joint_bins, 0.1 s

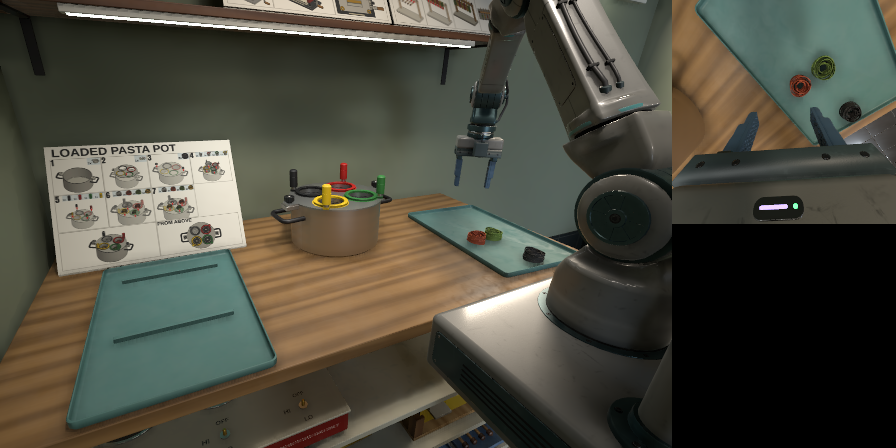R joints 0 34 -34 100 23 54 -6, 528 -216 1059, 0 0 -100, -61 -79 0, 68. Torso joints 615. Base. Camera -141 531 1308, 83 -42 -38, -44 -90 2

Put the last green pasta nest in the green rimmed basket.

136 135 128 126 132 126 128 157 128 128 128 128
